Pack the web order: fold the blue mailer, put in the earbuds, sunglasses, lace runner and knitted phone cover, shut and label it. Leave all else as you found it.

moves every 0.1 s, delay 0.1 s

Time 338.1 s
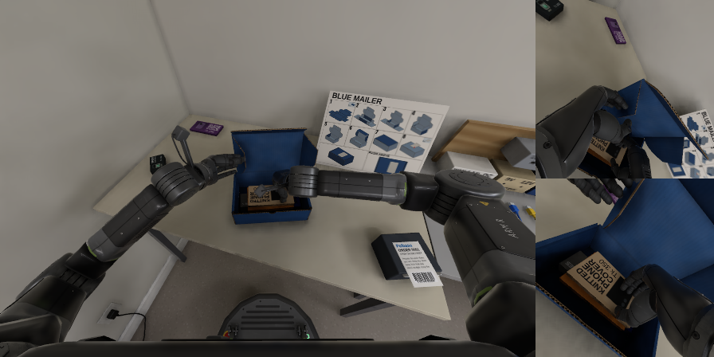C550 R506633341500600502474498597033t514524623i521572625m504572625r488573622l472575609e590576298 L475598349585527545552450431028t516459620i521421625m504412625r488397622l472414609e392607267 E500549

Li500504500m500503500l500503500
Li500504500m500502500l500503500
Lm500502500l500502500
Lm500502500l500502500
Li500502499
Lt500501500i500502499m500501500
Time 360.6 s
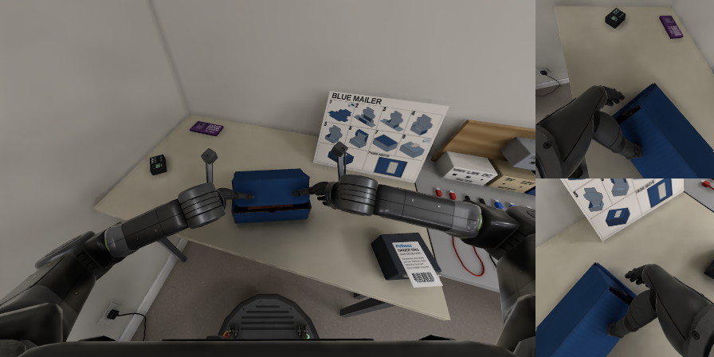C550 R526616333436567537575547546096t516492623i521606624m504606625r488607622l472603603e611579279 L471616328558567546582453466096t516509623i521394624m504394625r488393621l472396602e396602277 E500549

R498478512497500502500t499497500 L499479512498499497500
R499479513498501503500t500497500 L499480513498499497500t499502500
R499481512498501502500t500497500 L499480512498500497500t499503500
R499488507 L499488507t499503500
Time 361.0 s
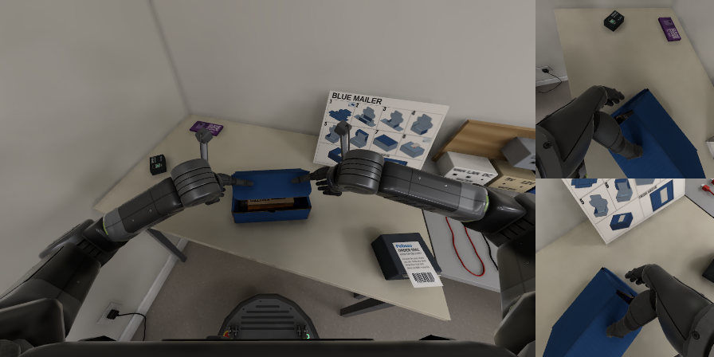C550 R525607337434567535574551543096t515489623i521606624m504606625r488607622l472603603e610575282 L470608333560567545580449469096t516509623i521394624m504394625r488393621l472396602e398599282 E500549

hold
L500499499t500501500
hold
R500499499500500501500
hold
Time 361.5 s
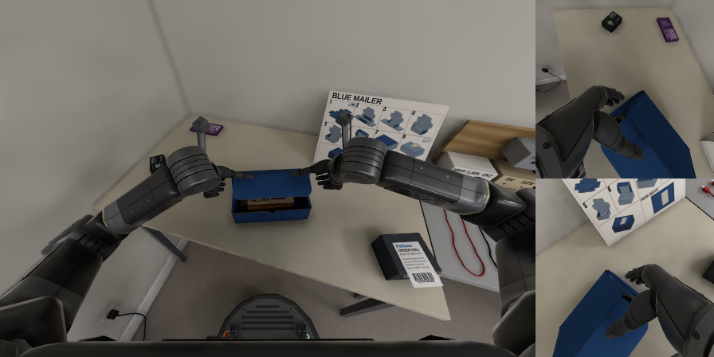C550 R525604339434567534574552542096t515487623i521606624m504606625r488607622l472603603e609573283 L470605335561566544580448469096t515512623i521394624m504394625r488393621l472396602e398597284 E500549

hold
L500499498
hold
hold
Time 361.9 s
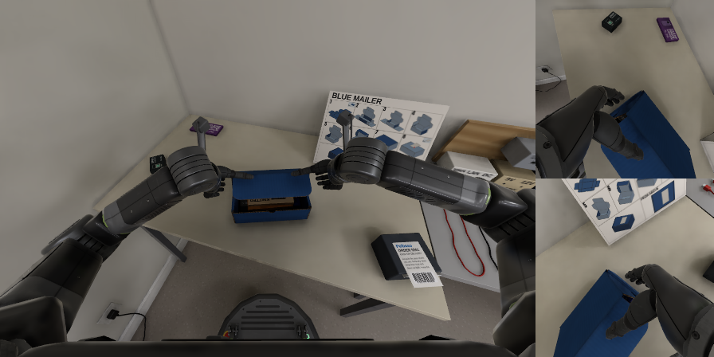C550 R525604339433566534574553542096t515487623i521606624m504606625r488607622l472603603e609573283 L470605335561566544580448469096t515512623i521394624m504394625r488393621l472396602e398597284 E500549

hold
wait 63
R497492502500489491500t500508502i500495501m500498500r500498500l500498501 L493498513497512496500
R495485504499477482500t500513502i500489501m500492500r500492500l500494503 L488497528495525493500
R491481505500471477500i500486501m500488500r500488500l500491504 L485495537494531491500
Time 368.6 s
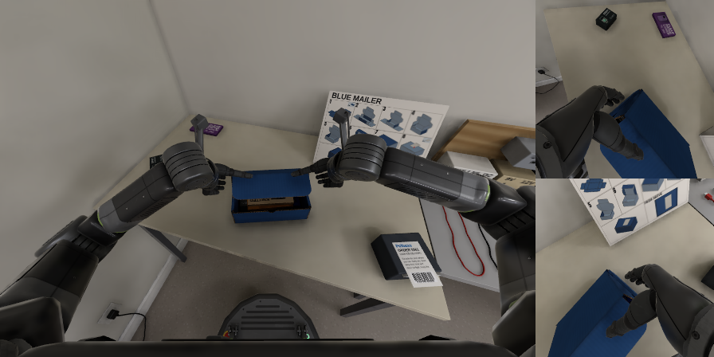C550 R525603340435571528573547549096t515491624i521602625m504605625r488605622l473601604e608573284 L469604338567566535574445463096t515512623i521394624m504394625r488393621l472396602e396597283 E500549

R489483504500471477500t500505500i500495500m500488500r500489500l500495502e485476521 L489495537494532491500
R486484503501471477500t500503500i500496500m500495500r500496500l499498501 L495495537494533491500
R484484503503471478500t500499500i501500500m499500500r500496500 L502496537494532491500
R480485502505472479500t500509501i500494500m500499500 L511498536493531492500
